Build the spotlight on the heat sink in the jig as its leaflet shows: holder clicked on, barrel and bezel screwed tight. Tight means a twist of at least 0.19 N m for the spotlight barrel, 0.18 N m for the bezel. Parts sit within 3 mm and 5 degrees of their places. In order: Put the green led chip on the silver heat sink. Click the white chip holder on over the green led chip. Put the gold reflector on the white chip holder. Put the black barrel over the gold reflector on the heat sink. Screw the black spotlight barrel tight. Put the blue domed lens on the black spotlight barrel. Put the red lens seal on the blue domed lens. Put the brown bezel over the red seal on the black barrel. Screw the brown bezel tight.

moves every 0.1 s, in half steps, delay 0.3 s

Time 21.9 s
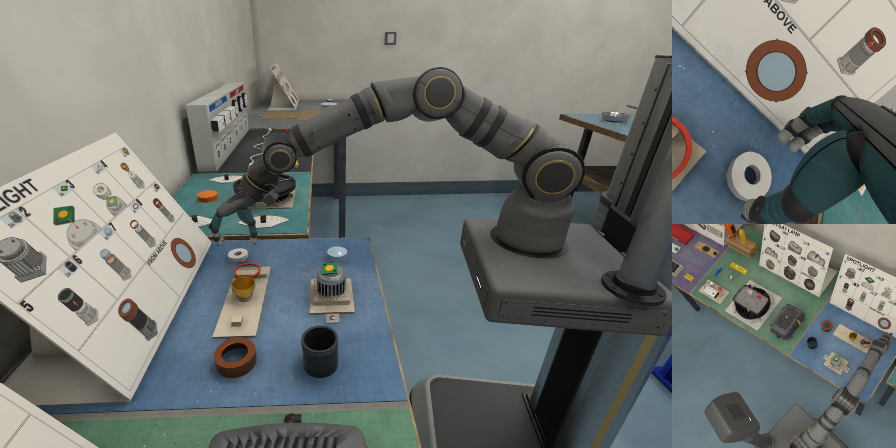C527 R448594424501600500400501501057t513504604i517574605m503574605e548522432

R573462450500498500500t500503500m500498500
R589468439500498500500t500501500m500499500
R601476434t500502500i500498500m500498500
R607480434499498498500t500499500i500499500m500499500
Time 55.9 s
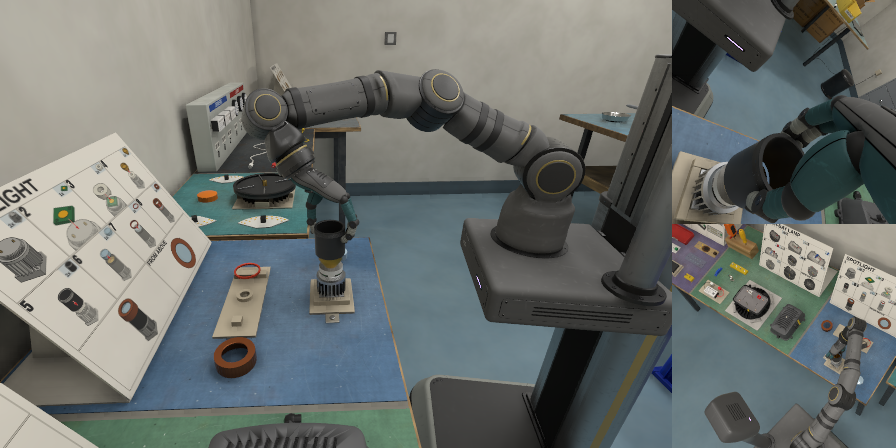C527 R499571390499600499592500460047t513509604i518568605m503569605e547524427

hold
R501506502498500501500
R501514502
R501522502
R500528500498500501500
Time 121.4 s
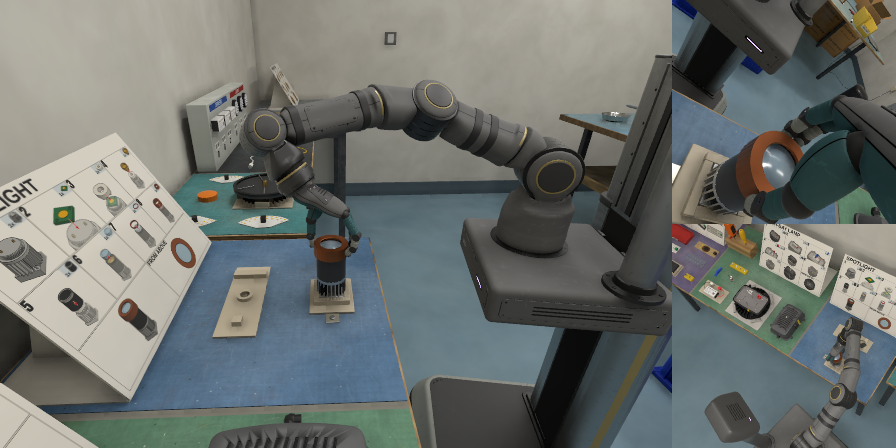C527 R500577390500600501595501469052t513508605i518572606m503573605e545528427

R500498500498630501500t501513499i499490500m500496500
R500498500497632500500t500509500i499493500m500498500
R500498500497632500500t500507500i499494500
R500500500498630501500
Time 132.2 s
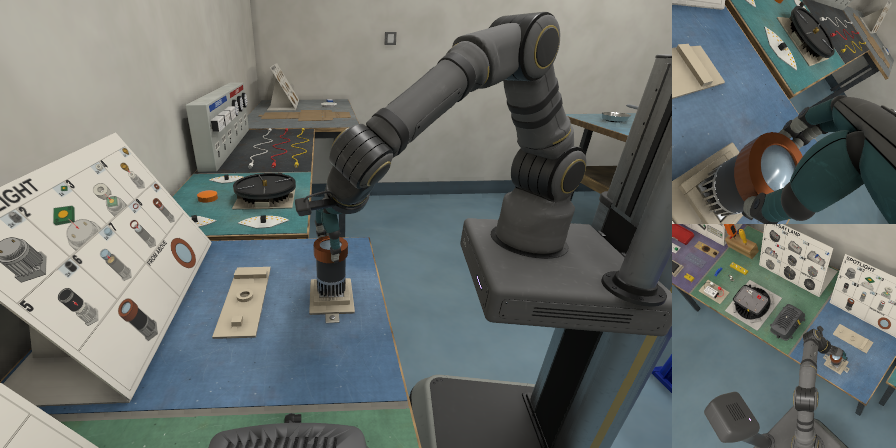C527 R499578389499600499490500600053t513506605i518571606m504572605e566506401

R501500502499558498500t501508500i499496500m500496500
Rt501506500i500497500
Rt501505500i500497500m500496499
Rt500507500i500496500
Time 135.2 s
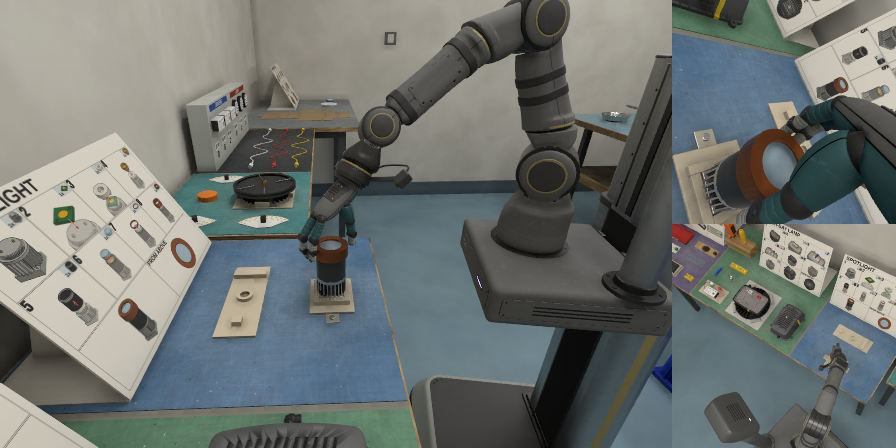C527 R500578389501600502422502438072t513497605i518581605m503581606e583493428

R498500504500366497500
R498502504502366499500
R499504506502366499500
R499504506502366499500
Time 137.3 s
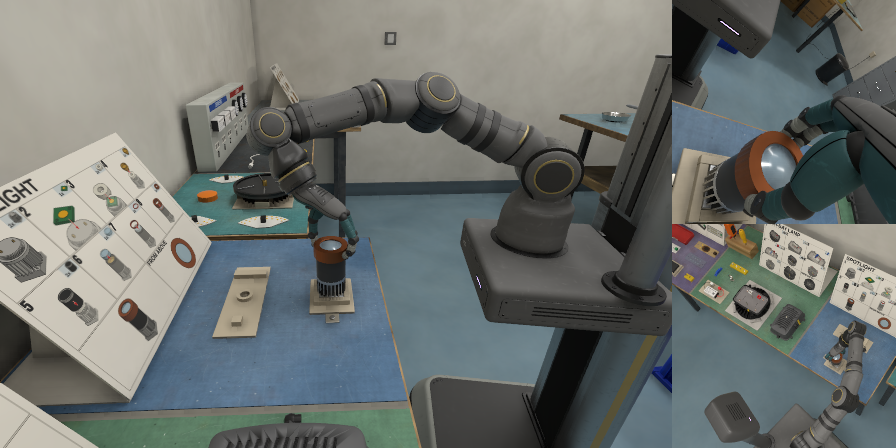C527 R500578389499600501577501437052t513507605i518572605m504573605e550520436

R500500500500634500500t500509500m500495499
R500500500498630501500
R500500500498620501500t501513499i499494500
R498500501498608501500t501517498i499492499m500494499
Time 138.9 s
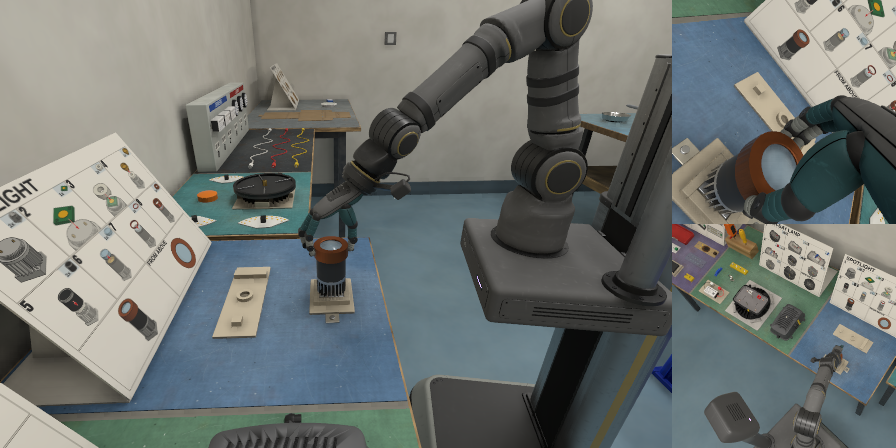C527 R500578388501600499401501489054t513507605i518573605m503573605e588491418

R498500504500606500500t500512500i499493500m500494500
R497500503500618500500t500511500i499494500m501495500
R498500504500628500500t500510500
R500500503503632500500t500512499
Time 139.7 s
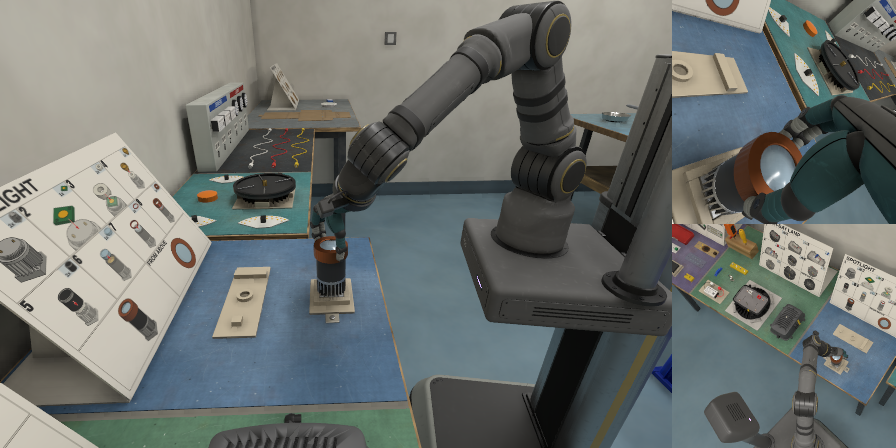C527 R499578389500600499456501590054t513506605i518572605m504572605e574499405

hold
hold
Rt506515499
hold
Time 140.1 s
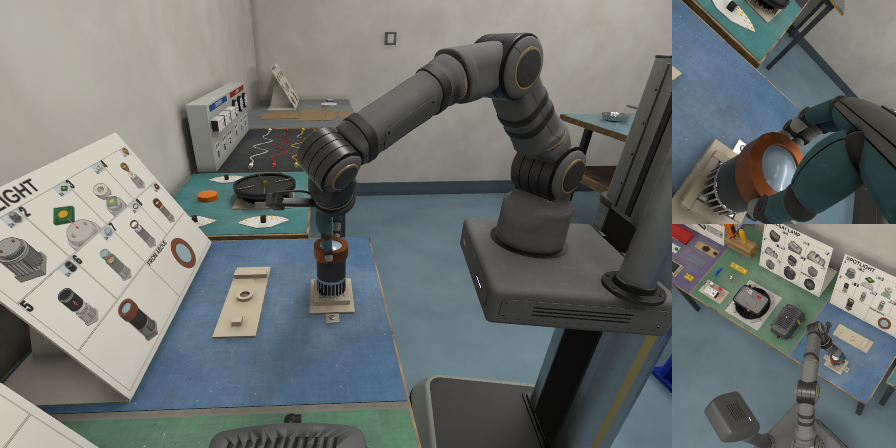C527 R499578389499600500511500599053t510506604i519572606m504572605e564508400

hold
hold
R498500504t507514499
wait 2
R501500504500526500500
R501500504500544500500
R498502504500542500500t508514500i499493500m499496500
Rt508513500
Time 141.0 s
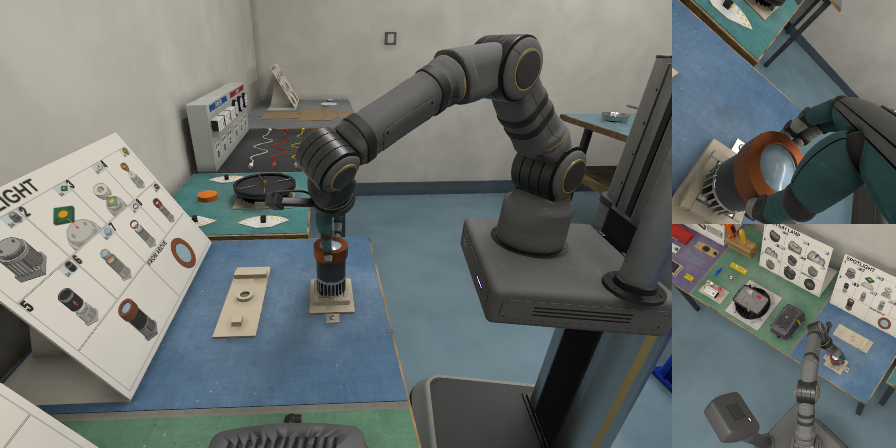C527 R499578389499600500512500599053t511506604i518572606m504572605e564508400

Rt509513500i499494500
R500500503t510515499i498493499
Rt510517498i498492499m500495499
Rt508513500i499494500m500496500
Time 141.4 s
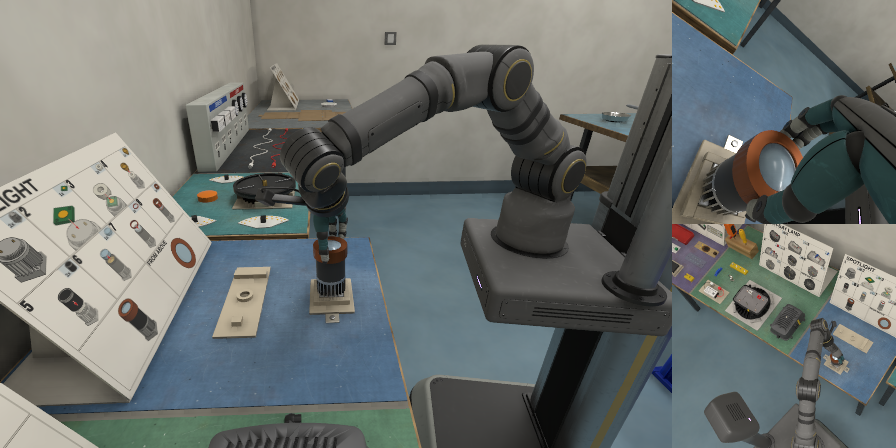C527 R499578389499600500531500595053t510506604i518572606m503572605e561511399

Rt502504500i500498500m500499500
Rt499499500i500500501m500501500
R498500504t499498500i500501500m500501500
R498496504t500498500i500502500m500502500
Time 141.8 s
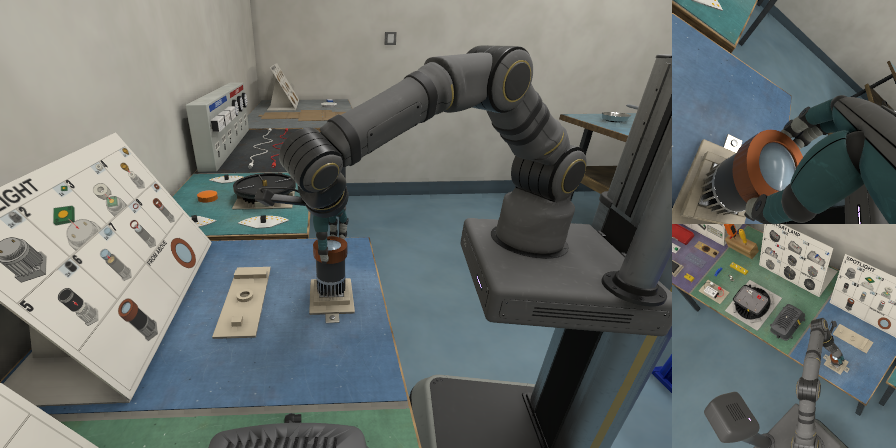C527 R499578389499600500532500595053t511506604i518572605m503572605e561511399

R498484504t501498500i500503500m500503500
R500470503499496498500t501498500i500503500m500503500
R501452504500482500500t502492500i500508500m500509500
R504438505500466500500t502490500i500508500m500511500
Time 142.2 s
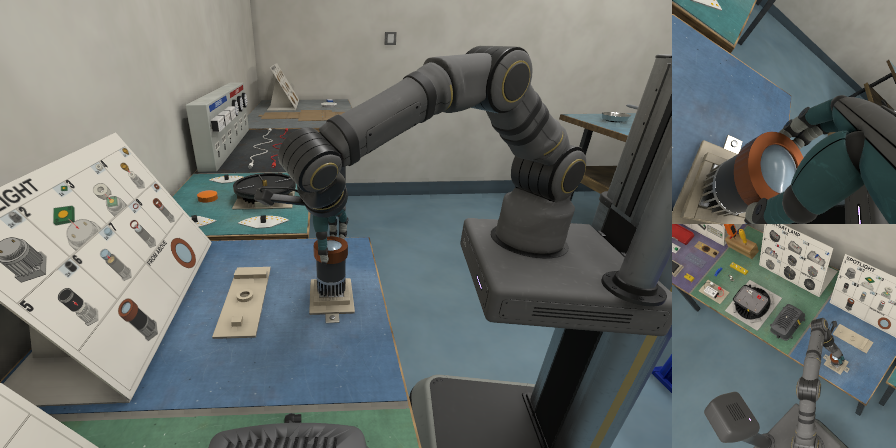C527 R499578389499600500532500595057t509503604i518573606m503573605e561511399

R514422507500446500500t502493500i500508500m501509500
R522412508500434500500
R532418510500426500500
R537430510500424500500
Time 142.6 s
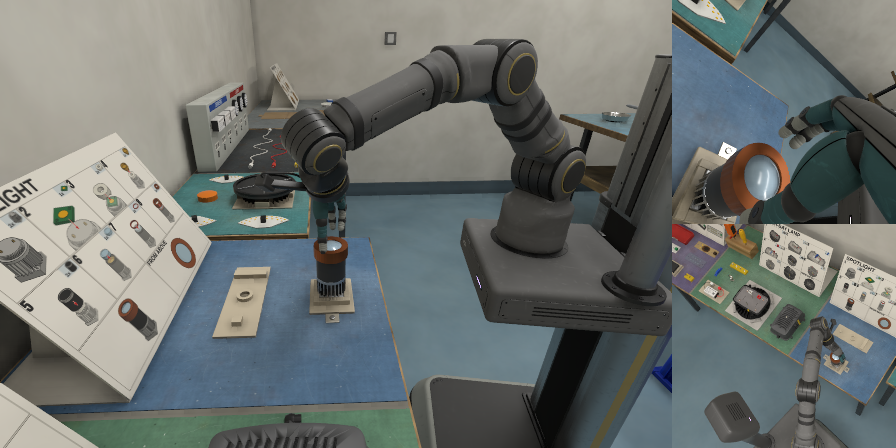C527 R499571390499600500524500597073t511496604i518581606m503581606e564508400

R539448512502428499500
R534462513502438499500
R522478510502460499500
R511490507
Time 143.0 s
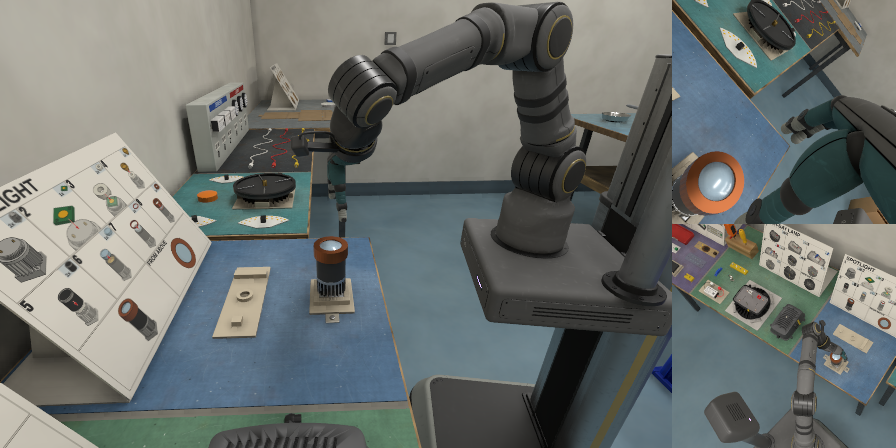C527 R504557391499600499481501598080t512493604i518585606m504586606e578497406

hold
hold
hold
hold
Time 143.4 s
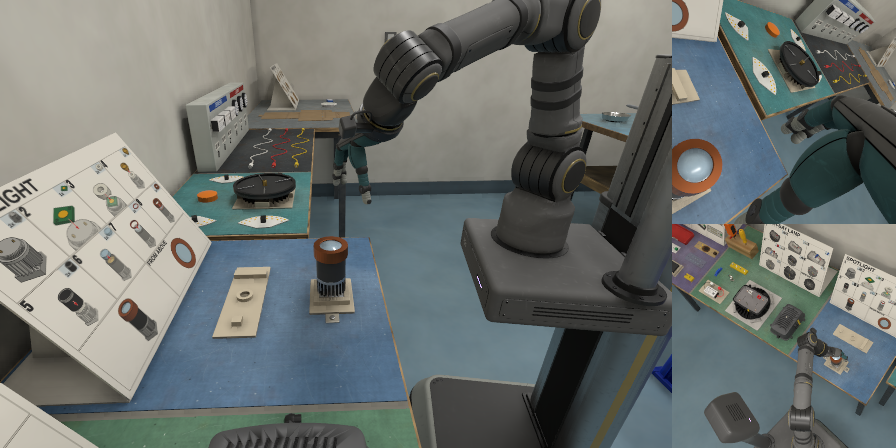C527 R509552393500600500454500589080t512493604i518585606m504586606e588492412

hold
hold
hold
hold
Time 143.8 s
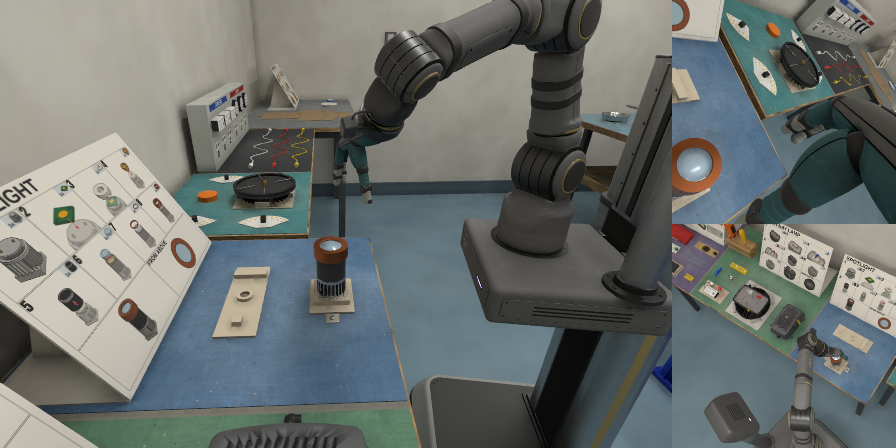C527 R509552393500600500454500589080t512493604i518585606m504586606e588492412

hold
hold
hold
hold
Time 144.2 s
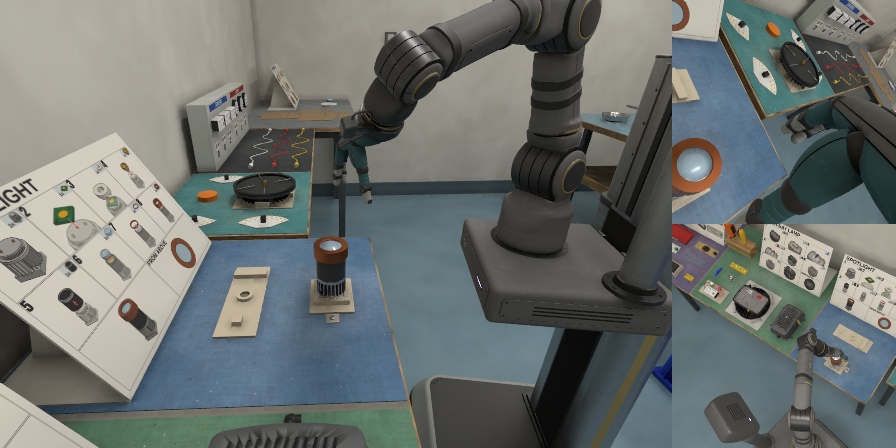C527 R509552392500600500454500589080t512493604i518585606m504586606e588492412

done
